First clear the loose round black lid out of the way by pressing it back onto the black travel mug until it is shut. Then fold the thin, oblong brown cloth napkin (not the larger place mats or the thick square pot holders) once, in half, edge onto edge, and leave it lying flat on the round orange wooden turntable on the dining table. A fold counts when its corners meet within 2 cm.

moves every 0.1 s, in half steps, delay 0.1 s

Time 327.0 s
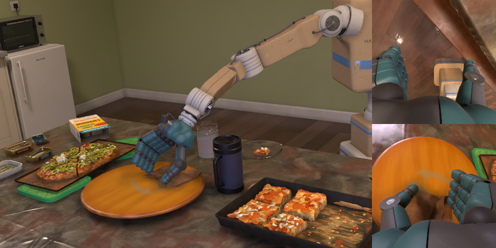C517 R460656639439570462431477569084t500444681i543553684m514553684r486553684l457553684e549595731 L771653618500600502401501486157t500597680i543407683m514407683r486407683l457407683e771613695

hold
hold
hold
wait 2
R503498503
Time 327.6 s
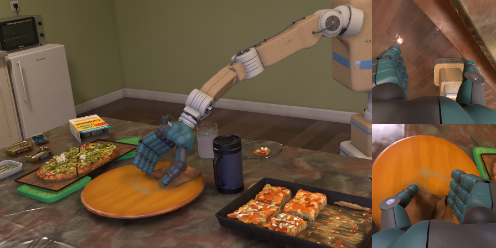C517 R460656639439570462431478569084t500444681i543553684m514553684r486553684l457553684e549595731 L771653618500600502401501487157t500597680i543407683m514407683r486407683l457407683e771613695

R503500503
R504500505
R502500506
R502500506
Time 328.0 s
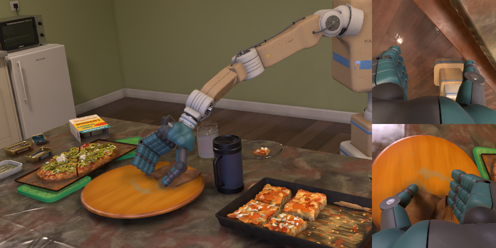C517 R460657639439570462431477569084t500444681i543553684m514553684r486553684l457553684e550596730 L771653618500600502401501487157t500597680i543407683m514407683r486407683l457407683e771613695

R502502506
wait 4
R504500505t500497500i500502500m500502500r500502500l500502500
R506500504497500499500
Rt500494500i500503500m500503500r500503500l500505500
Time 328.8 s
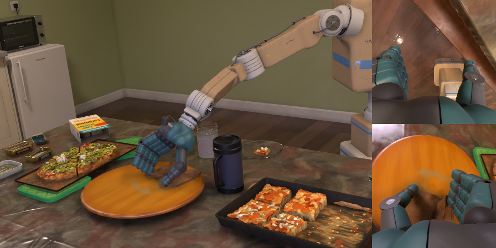C517 R460657639439569462431477569085t500444681i543554684m514554684r486554684l457554684e550596730 L771653618500600502401501487157t500597680i543407683m514407683r486407683l457407683e771613695

R506502504497500497500t500494499
R506500504t500492499i500504500m500504500r500504500l500506499
R506500504497500499500t500494499
R506500504t500496500i500503500m500503500r500503500l500507499
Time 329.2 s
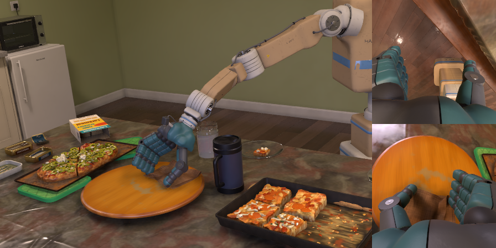C517 R461657638440569461431479569094t500438680i543558684m514558684r486558684l457558684e550596731 L771653618500600502401501487157t500597680i543407683m514407683r486407683l457407683e771613695

R506500504497500497500
R505500502t500495500i500503500m500503500r500503500l500508499
R505500502t500497500
R507500502497500499500t500497500i500503500m500503500r500503500l500508499
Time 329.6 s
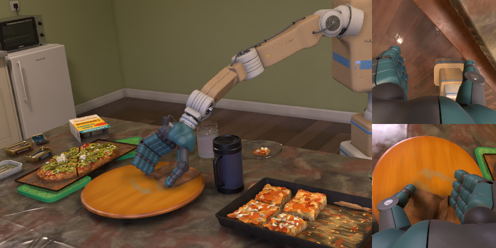C517 R461657638440569460430480569101t500435680i543562683m514562683r486562683l457562683e550596731 L771653618500600502401501487157t500597680i543407683m514407683r486407683l457407683e771613695

Rt500497500l500508499
R506500504497500499500t500496500
hold
Rl500505500
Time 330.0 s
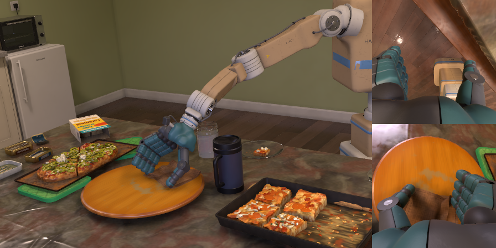C517 R462657637440569459430481569106t500434680i543565683m514565683r486565683l457565683e550596731 L771653618500600502401501487157t500597680i543407683m514407683r486407683l457407683e771613695

Rt500497500
hold
Rl500504500
hold
Rl500503500
hold
Rt500499500
hold
Rl500502500
hold
Rl500502501
hold
Rl500501501
hold
Rt500500499
Rt500501500l500501501
hold
Rl500500501
hold
hold
hold
Rl500499501
hold
hold
hold
Rt500501500
Rl500498501
Rt500502500
hold
Rt500502501
Rl500498501
hold
Rl500497501
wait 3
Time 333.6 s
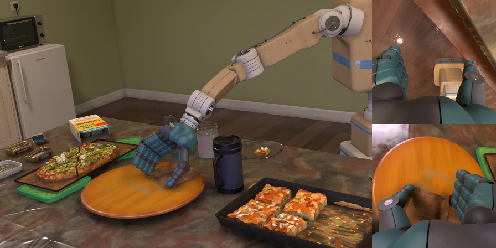C517 R462657638440569459430480569105t500433680i543564683m514564683r486564683l457564683e550596731 L771653618500600502401501487157t500597680i543407683m514407683r486407683l457407683e771613695

Rt500500499
hold
Rl500496501
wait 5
Rt500499501
Rl500496501
hold
hold
hold
Rt500499500
hold
hold
Rl500496501
Rt500499499
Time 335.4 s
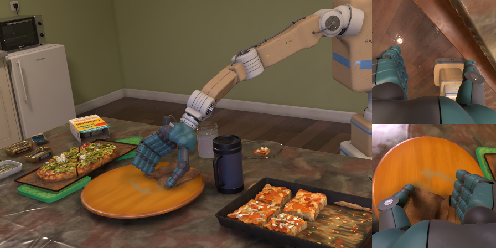C517 R462657638440569459430481569105t500433681i543564683m514564683r486564683l457564683e550596731 L771653618500600502401501486157t500597680i543407683m514407683r486407683l457407683e771613695

hold
hold
hold
hold
Rt500499500
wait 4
Rt500499500
hold
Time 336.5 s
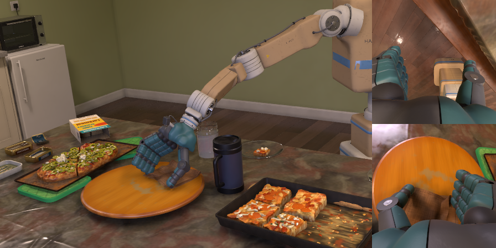C517 R462657638440569459430480569106t500433680i543564683m514564683r486564683l457564683e550596731 L771653618500600502401501487157t500597680i543407683m514407683r486407683l457407683e771613695

hold
hold
Rl500495501
hold
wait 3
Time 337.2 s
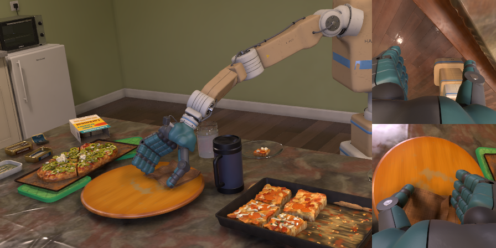C517 R462657638440569459430480569106t500433680i543564683m514564683r486564683l457564683e550596731 L771653618500600502401501487157t500597680i543407683m514407683r486407683l457407683e771613695

Rt500499501
hold
hold
hold
Rt500499500
hold
hold
Rt500499499
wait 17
R503490503t500499500i500501500m500501500r500501500l500497501
R504480505t500498500
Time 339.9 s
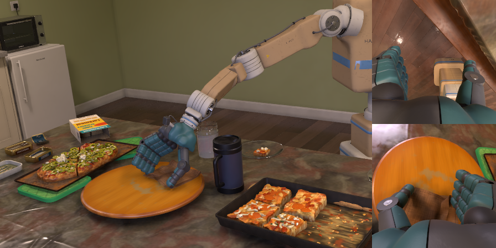C517 R462657638440569459430480569106t500433680i543564684m514564683r486564683l457564684e549596731 L771653618500600502401501486157t500597680i543407683m514407683r486407683l457407683e771613695

R504464505497502499500t500499500l500498501
R502454506496504495500t500501500i500501500m500501500r500501500l500499500
R500458506489510489500t500504500i500499500m500499500r500499500
R497470508483518483500t500503500i500498500m500498500r500498500l500498500
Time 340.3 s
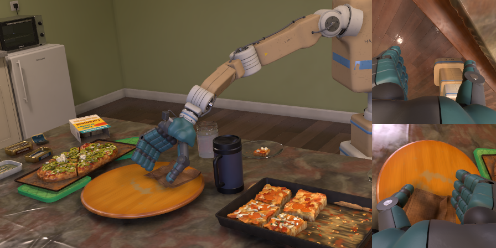C517 R462650638441570459432484571106t500432680i543564684m514564684r486564684l457564684e547591733 L771653618500600502401501487157t500597680i543407683m514407683r486407683l457407683e771613695

R495480509479524480500t500503500i500499500m500499500r500499500l500499500
R497482508479524480500t500510500i500496500m500496500r500496500l500496500
R499484509479522480500t500505500i500496500m500496500r500496500l500496500
R497484510477522481500t500505500i500495500m500495500r500495500l500495500
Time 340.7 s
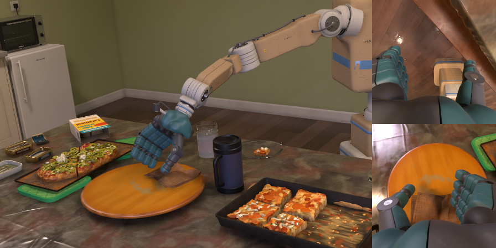C517 R461647638445572458444505583099t500437680i543562684m514562684r486562684l457562684e547588733 L771653618500600502401501487157t500597680i543407683m514407683r486407683l457407683e771613695

R495484510477524481500t500504500i500495500m500495500r500495500l500495500
R497484510479524480500t500505500i500495500m500495500r500495500l500495500
R499486509479522480500t500505500i500495500m500495500r500495500l500495500
R497486510479522480500t500505500i500495500m500495500r500495500l500495500
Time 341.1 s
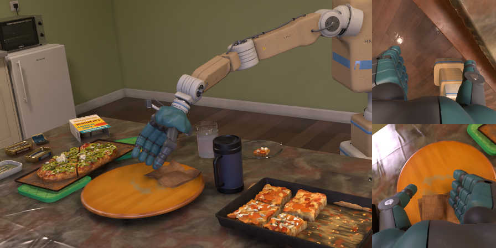C517 R459645639448573456462527589089t500441680i543557684m514557684r486557684l457557684e546586733 L771653618500600502401501487157t500597680i543407683m514407683r486407683l457407683e771613695

R496486512479522480500t500505500i500495500m500495500r500495500l500495500
R497484510479524480500t500505500i500495500m500495500r500495500l500495500
R498486512479524480500t500505500i500495500m500495500r500495500l500495500
R499486509479522480500t500505500i500495500m500495500r500495500l500495500
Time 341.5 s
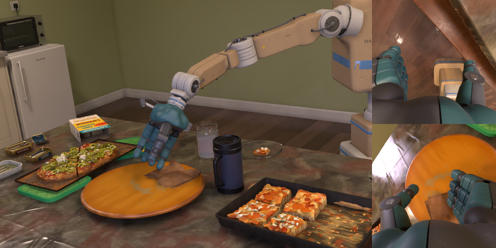C517 R458643640452574453484545588080t500446680i543551684m514551684r486551684l457551684e546584734 L771653618500600502401501487157t500597680i543407683m514407683r486407683l457407683e771613695

R497492510479522480500t500505500i500495500m500495500r500495500l500495500
R497496510479522480500t500505500i500495500m500495500r500495500l500495500
R500500511479524480500t500505500i500495500m500495500r500495500l500495500
R500500511479524480500t500505500i500495500m500495500r500495500l500495500
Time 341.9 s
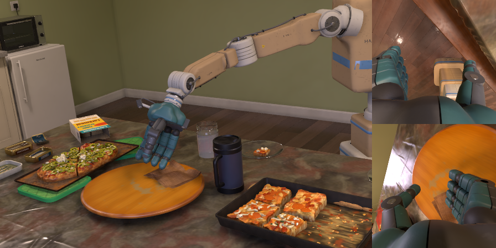C517 R457643641455573449507560580070t500450680i543546684m514546684r486546684l457546684e546584734 L771653618500600502401501487157t500597680i543407683m514407683r486407683l457407683e771613695

R500500511479522480500t500505500i500495500m500495500r500495500l500495500
R499500509479522480500t500507500i500495500m500495500r500495500l500495500
R498502512479524480500t500505500i500495500m500495500r500495500l500495500
R499502509477524481500t500507500i500495500m500495500r500495500l500495500
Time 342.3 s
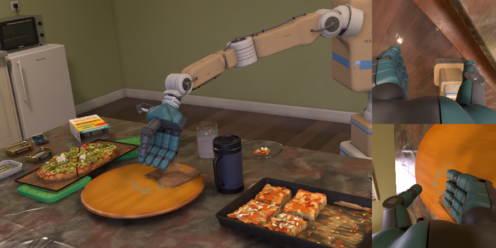C517 R456644642457572445530568566059t500455680i543540684m514540684r486540684l457540684e546585735 L771653618500600502401501487157t500597680i543407683m514407683r486407683l457407683e771613695

R498502512477524481500t500505500i500494500m500494500r500494500l500494500
R500502511479522480500t500507500i500494500m500494500r500494500l500494500
R500502511479522480500t500505500i500494500m500494500r500494500l500494500
R500502511479522480500t500507500i500494500m500494500r500494500l500494500
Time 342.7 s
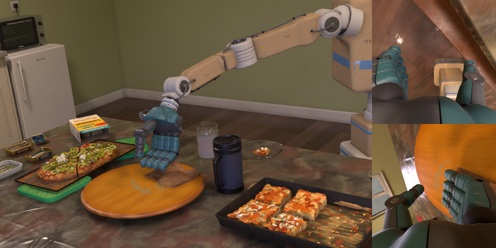C517 R455646643458569441551571548047t500461680i543534684m514534684r486534684l457534684e546586736 L771653618500600502401501487157t500597680i543407683m514407683r486407683l457407683e771613695

R500502511480522482500i500494500m500494500r500494500l500494500
R499502509480522482500t500507500i500494500m500494500r500494500l500494500
R501504508485518484500i500494500m500494500r500494500l500494500
R503506507490512491500t500505500i500494500m500494500r500494500l500494500
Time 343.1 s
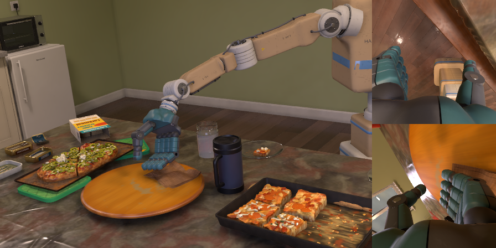C517 R453648645458566438568568527034t500467680i543527684m514527684r486527684l457527684e546588736 L771653618500600502401501487157t500597680i543407683m514407683r486407683l457407683e771613695

R505508507494506496500t500505500i500495500m500495500r500495500l500495500
R507512506t500505500
R506512504t500505500
R506512504t500502500i500499500m500499500r500499500l500499500
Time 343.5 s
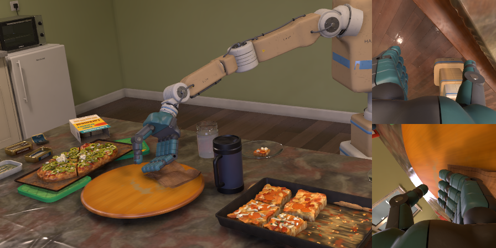C517 R453651645458566438571567522025t500471680i543522684m514522684r486522684l457522684e546589736 L771653618500600502401501487157t500597680i543407683m514407683r486407683l457407683e771613695

R506508504501500502500t500505498i500497499m500497499r500497499l500497499
R506506504504500505500t500501500i500499500m500499500r500499500l500499500
R507502502509500507500t500502500i500501500m500501500r500501500l500501500
R508502499513500510500i500501500m500501500r500501500l500501500
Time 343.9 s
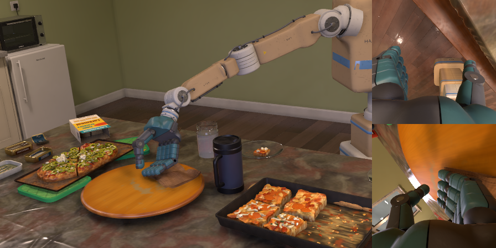C517 R454655645456566439570568524019t500475680i543520683m514520683r486520683l457520683e547592734 L771653618500600502401501487157t500597680i543407683m514407683r486407683l457407683e771613695

R510504498515500511500i500502500
R510504498516500513500
R510504498515500511500
R509504501514500509500i500502501
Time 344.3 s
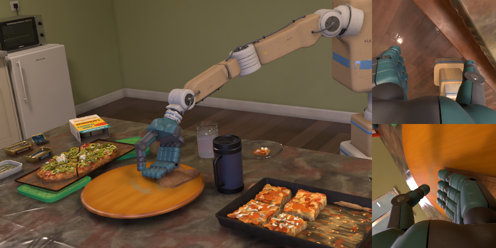C517 R454656643450569447563570532019t500475680i543520683m514520683r486520683l457520683e548593733 L771653618500600502401501487157t500597680i543407683m514407683r486407683l457407683e771613695

R509502501512500508500
R508502503507500508500i500503501
hold
hold
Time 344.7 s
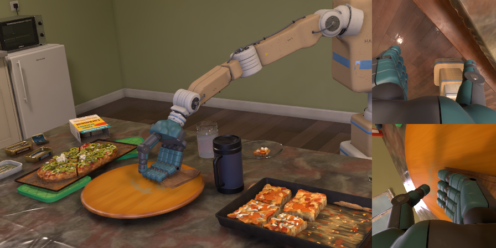C517 R455657643446570452559571538019t500475680i543520683m514520683r486520683l457520683e548594732 L771653618500600502401501487157t500597680i543407683m514407683r486407683l457407683e771613695

R504496505499502498500
Ri500504501
hold
Ri500504502
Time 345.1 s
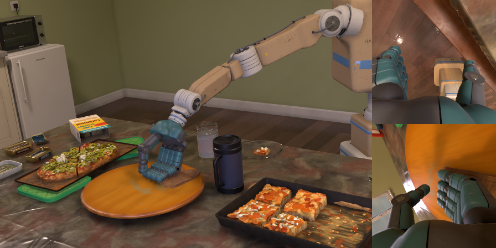C517 R455657643446570453559571538019t500475680i543520683m514520683r486520683l457520683e549593732 L771653618500600502401501487157t500597680i543407683m514407683r486407683l457407683e771613695

hold
Ri500505502
R504498505500500500500
R504500505503500503500
R506502504506500504500
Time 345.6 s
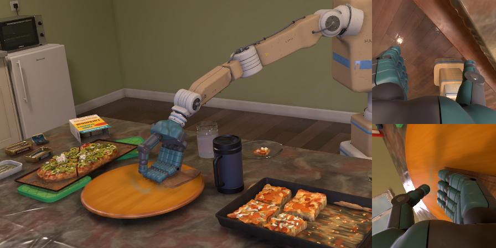C517 R455657643445570454558571539019t500475680i543520683m514520683r486520683l457520683e549594732 L771653618500600502401501486157t500597680i543407683m514407683r486407683l457407683e771613695

R505502502506500504500
R506502504504500505500i500505502
R506502504503500503500
Ri500506502
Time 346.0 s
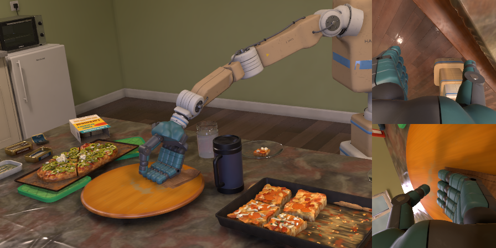C517 R455658642443570457556572542019t500475680i543520683m514520683r486520683l457520683e549595731 L771653618500600502401501487157t500597680i543407683m514407683r486407683l457407683e771613695

hold
R504502505500500500500
hold
Rm500502501l500502501
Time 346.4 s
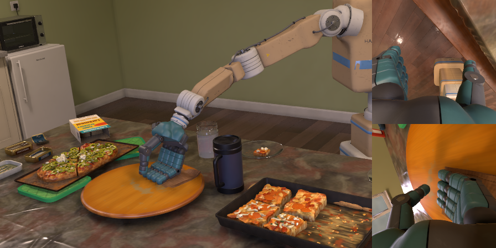C517 R455658642443570457556571543019t500475680i543520683m514520683r486520683l457520683e550595730 L771653618500600502401501487157t500597680i543407683m514407683r486407683l457407683e771613695

hold
Ri500507503r500501501
R505504507
Rr500502501
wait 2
R503500507493502494500i500508502m500503500l500503500
R500496511484502487500
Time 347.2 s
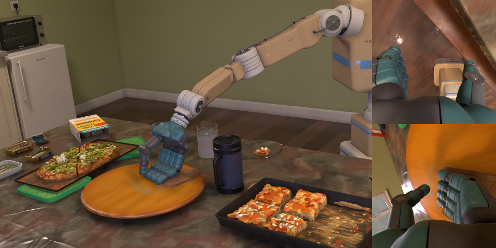C517 R455658642444570456557571541019t500475680i543520684m514520684r486520684l457520684e549594730 L771653618500600502401501487157t500597680i543407683m514407683r486407683l457407683e771613695

R499494513478500483500m500502500l500502500
R498494516475500480500m500501500r500501500l500501500
R495492519472500479500
R495492519472500479500m500501500r500501500l500501500
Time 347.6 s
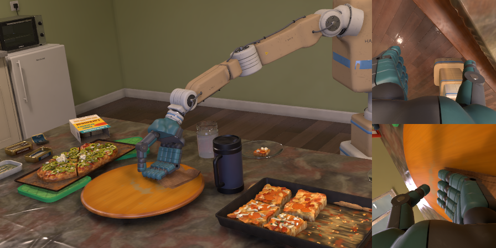C517 R454655644453569445566569529019t500475680i543520683m514520683r486520683l457520683e548592732 L771653618500600502401501486157t500597680i543407683m514407683r486407683l457407683e771613695

R495494521472500479500
R497494519473500481500i500509503
R501496514482502488500
R506500509
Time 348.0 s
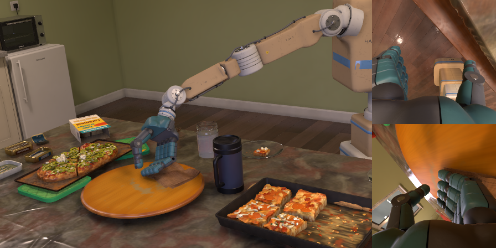C517 R452654646461564434574564519019t500475680i543520683m514520683r486520683l457520683e549592729 L771653618500600502401501486157t500597680i543407683m514407683r486407683l457407683e771613695

hold
R507502506498500501500i500510503
hold
hold
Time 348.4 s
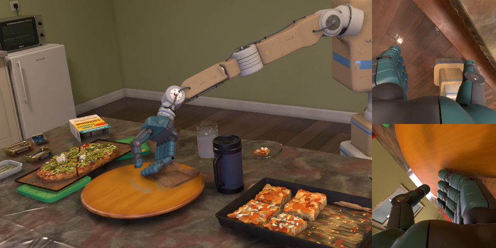C517 R452654646461564434574565518019t500475680i543521683m514521683r486521683l457521683e549592729 L771653618500600502401501487157t500597680i543407683m514407683r486407683l457407683e771613695

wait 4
Ri500511503
hold
R507492508t500498500i500513503m500503500r500503500l500503500
R511470511i500514503
R516454519504498500500i500513503
R527450535516492502500i500504501m500499500r500499500l500499500
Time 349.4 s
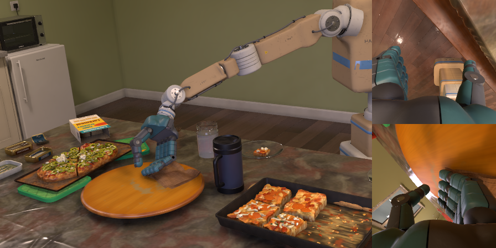C517 R453651647461564434575564518025t500474680i543525684m514525684r486525684l457525684e546588738 L770653618500600502401501487157t500597680i543407683m514407683r486407683l457407683e771613695

R535460546527488502500i500499500
R536472548529488502500i500498500
R530478542526488500500
R523484532522490500500
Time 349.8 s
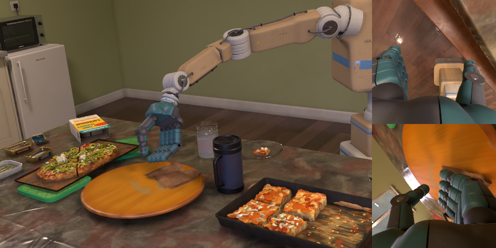C517 R459645655464575444571560536024t500474680i543524684m514524684r486524684l457524684e542574748 L771653618500600502401501486157t500597680i543407683m514407683r486407683l457407683e772613695

R515486522513494499500
R510490513506498500500
hold
hold
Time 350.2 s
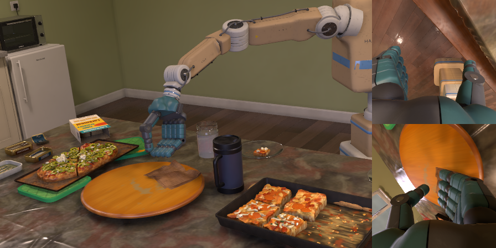C517 R462644659466580450570557543024t500474680i543523684m514523684r486523684l457523684e542570749 L771653618500600502401501487157t500597680i543407683m514407683r486407683l457407683e771613695

R505488502501492504500t500498500i500502500m500502500r500502500l500502500
R507482502507484506500t500492500i500508500m500508500r500508500l500508500
R509476501510478509500t500487500i500513500m500513500r500513500l500513500
R512474497513472510500t500482500i500517500m500517500r500517500l500517500
